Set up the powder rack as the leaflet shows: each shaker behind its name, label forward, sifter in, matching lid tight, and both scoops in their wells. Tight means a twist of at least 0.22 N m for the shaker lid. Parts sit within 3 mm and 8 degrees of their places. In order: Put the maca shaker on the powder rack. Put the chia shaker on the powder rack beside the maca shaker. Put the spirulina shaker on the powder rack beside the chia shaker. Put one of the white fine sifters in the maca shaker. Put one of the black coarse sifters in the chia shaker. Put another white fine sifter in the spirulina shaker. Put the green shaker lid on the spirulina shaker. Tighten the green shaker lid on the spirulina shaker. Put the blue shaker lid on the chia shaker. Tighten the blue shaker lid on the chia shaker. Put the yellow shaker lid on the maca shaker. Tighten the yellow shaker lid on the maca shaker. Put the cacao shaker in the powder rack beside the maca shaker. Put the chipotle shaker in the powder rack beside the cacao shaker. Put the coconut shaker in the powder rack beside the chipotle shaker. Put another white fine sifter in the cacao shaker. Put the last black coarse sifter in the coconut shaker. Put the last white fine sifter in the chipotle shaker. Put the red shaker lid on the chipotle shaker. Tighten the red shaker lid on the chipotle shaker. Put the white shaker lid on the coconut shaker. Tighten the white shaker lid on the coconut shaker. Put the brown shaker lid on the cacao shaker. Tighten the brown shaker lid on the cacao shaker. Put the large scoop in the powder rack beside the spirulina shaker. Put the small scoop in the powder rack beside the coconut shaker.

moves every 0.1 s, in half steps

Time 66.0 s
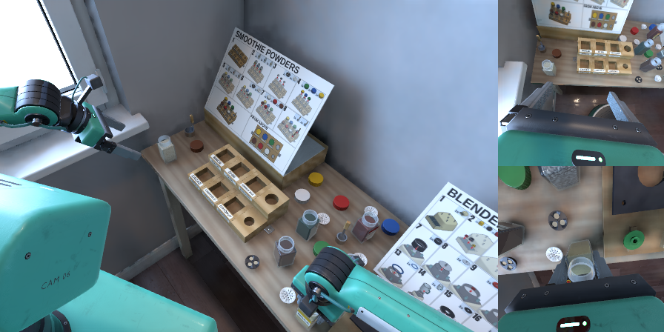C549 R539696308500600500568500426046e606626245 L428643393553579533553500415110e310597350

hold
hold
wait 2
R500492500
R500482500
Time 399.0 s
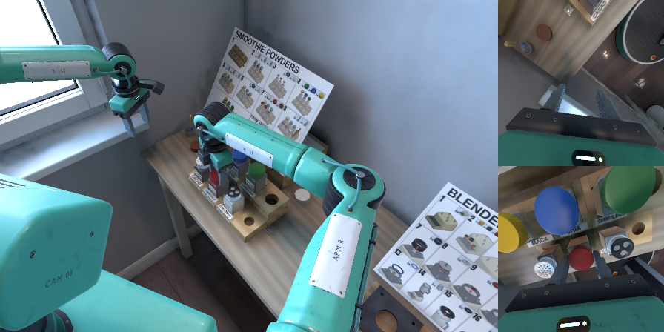C549 R481683398500600500551500414047e551623337 L422662427501600500465500406062e345587377

R501500498500526500500
R501500498500520500500
R502500499502512499500
R502500499502510499500
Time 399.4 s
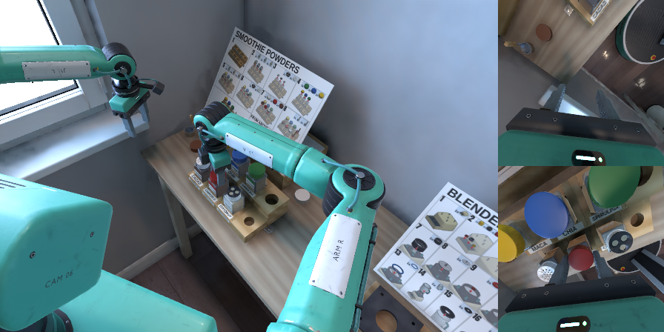C549 R481683398500600500539500408047e551623337 L422662427501600500465500406062e345587377

R502500499502510499500
R504500499502510499500
R504498499500510500500
R504500499500510500500
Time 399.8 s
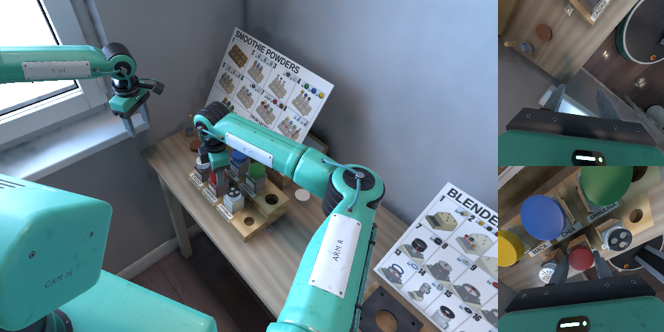C549 R481683398500600499534499406047e551623337 L422662427501600500465500406062e345587377

R502500499502510499500
R501498498500498500500
hold
hold
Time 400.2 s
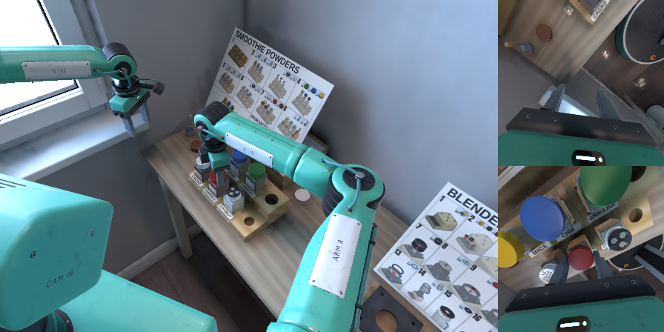C549 R481683398500600499533499406047e551623337 L422662427501600500465500406062e345587378

hold
hold
R501498498500500500514
R501498498500500500510
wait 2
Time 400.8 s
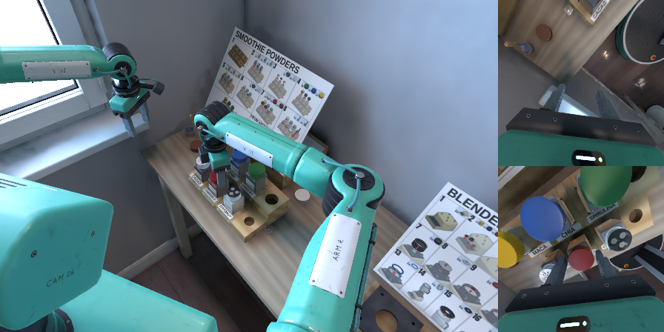C549 R481683398500600499533499406057e551623337 L422662427501600500465500406062e345587377

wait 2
R501492498
R503482497
R503468497
R505454496502502499500
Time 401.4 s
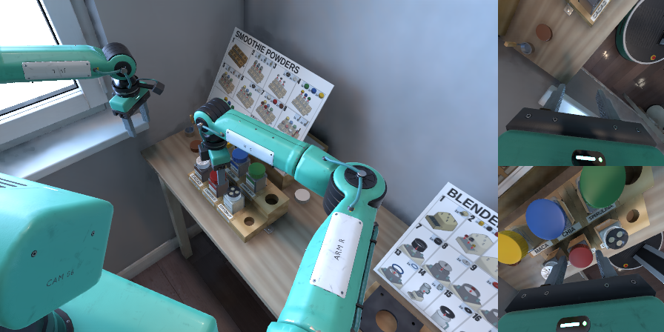C549 R481680398500600499533499406057e551621337 L422662427501600500465500406062e345587377

R509438495502504499500
R515426496501506502504
R534426494501508502500
R558440492500512500500
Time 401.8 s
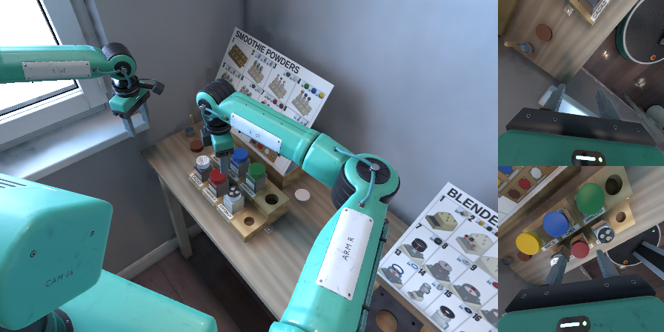C549 R485665397500600500529500404061e555614335 L422662427501600500465500406062e345587377

R578464488499514502500
R587486485499516502500
R594496486499516502500
R596496487499516502500
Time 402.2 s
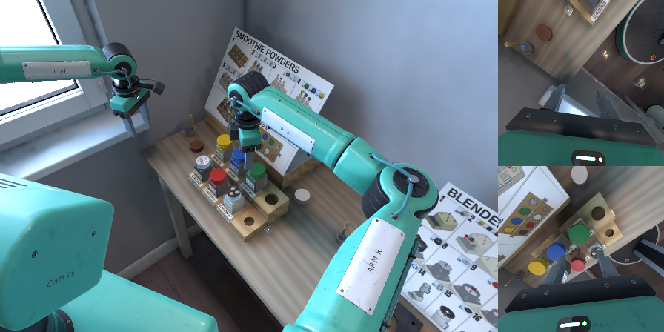C549 R504660395498600500517500402061e568612326 L422662427501600500465500406062e345587377

R594496488499516502500
R592498486501516502500
R590502487501516504500
R590506487499516504500
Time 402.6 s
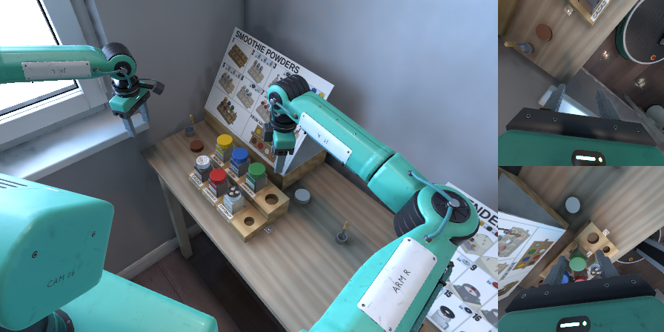C549 R521660393496600500507500400061e579614316 L422662427501600500465500406062e345587377

R590516489499516504500
R587530492501518504504
R578542496501518504500
R569554501500516506497
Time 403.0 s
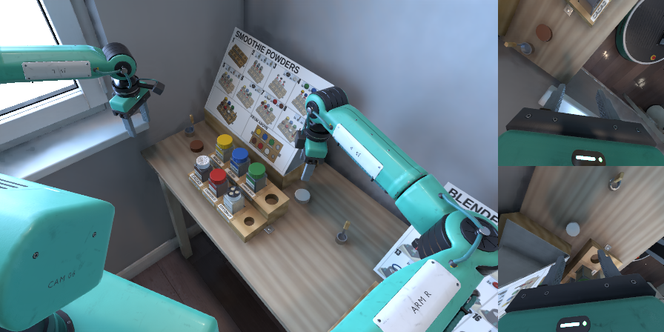C549 R543667391492600501492500400065e587618306 L422662427501600500465500406062e345587377

R550566508500512506500
R535578513501512504500
R512578513
R497572511501502502500
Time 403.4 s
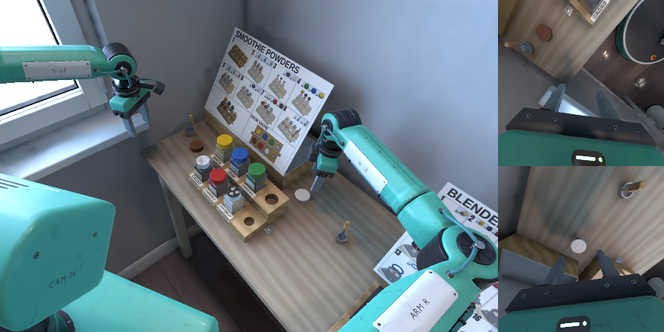C549 R551683394488599501484499401062e588626305 L422662427500600500465500406062e345587377

R490562509
R490552507502502499500
R491540505
R490532501
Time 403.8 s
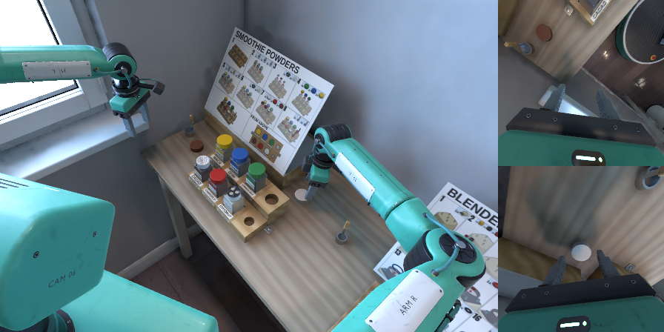C549 R549695396488599502483500401062e586632307 L422662427500600500465500406062e345587377

R492522500
R496514499
R499506498
hold
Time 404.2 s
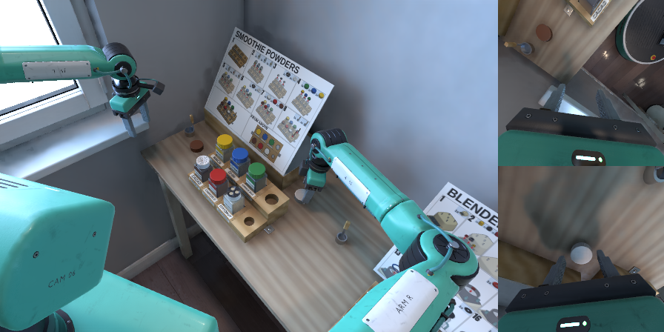C549 R548699396488599502483500401062e585634307 L422662427500600500465500406062e345587377

R499498498
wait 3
R499500498
R499504498500500500503
R497508497
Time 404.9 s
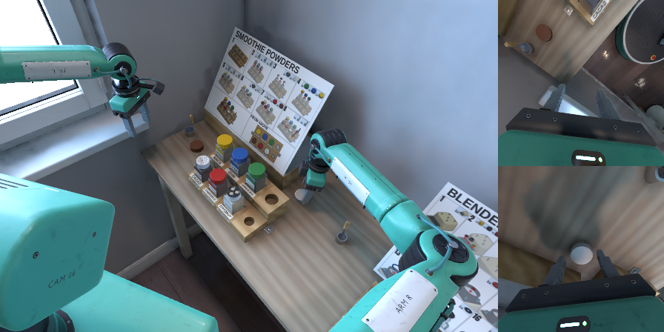C549 R548700396488599502483500401065e584634307 L422662427500600500465500406062e345587377

R495512497500500500495e494502508
R495516497
R496514499500500500495
R496514499
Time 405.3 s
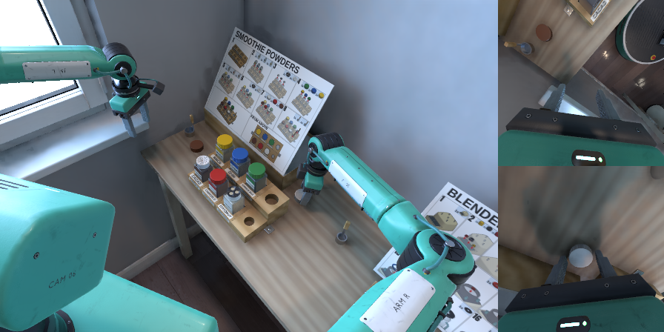C549 R547703396488599502483500401056e584635308 L422662427500600500465500406062e345587377

R498510499
R499506496
R499502496
R499500498
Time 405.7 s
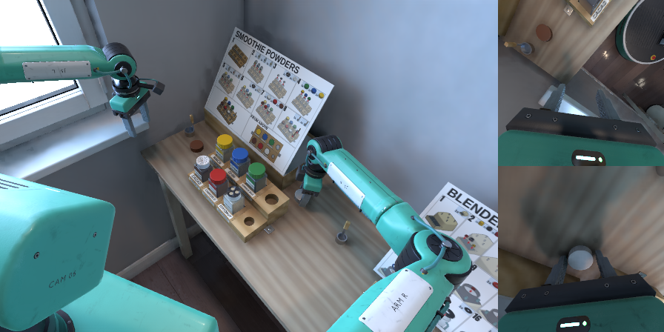C549 R546705396488599502483499401056e584636308 L422662427500600500465500406062e345587377

hold
hold
R499498498
hold
hold
R498498499
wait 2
